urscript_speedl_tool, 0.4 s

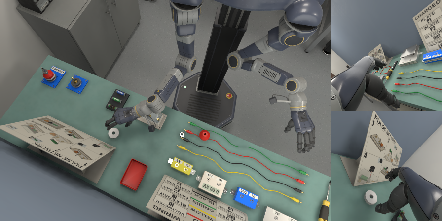R -251 1083 315, -48 87 -12, -84 -49 -23, 79, tips 15 0 125, 24 93 125, 7 94 126, -10 40 66, -21 39 59. L 534 989 221, 7 87 -49, -13 50 86, 96, tips 15 12 123, 21 -106 124, 4 -106 125, -13 -107 122, -28 -104 102. Base. Camera 1181, -2 94 34, 100 2 0

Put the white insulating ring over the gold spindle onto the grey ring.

speedl(in_tool([-0.003, 0.015, 0.109, 0.63, -0.01, 0.00]), a=5) # right
rq_move(46) # right
set_thumb([0.000, 0.000, 0.000]) # right
set_index([0.000, 0.000, 0.000]) # right
set_middle([0.000, 0.000, 0.000]) # right
set_ring([0.000, 0.000, 0.000]) # right
set_little([0.000, 0.000, 0.000]) # right
speedl(in_tool([0.001, 0.000, 0.000, 0.00, 0.00, 0.00]), a=5) # left
rq_move(0) # left
set_thumb([0.000, 0.000, 0.000]) # left
set_index([0.000, 0.000, 0.000]) # left
set_middle([0.000, 0.000, 0.000]) # left
set_ring([0.000, 0.000, 0.000]) # left
set_little([0.000, 0.000, 0.000]) # left
set_base([0.000, 0.000, 0.000])
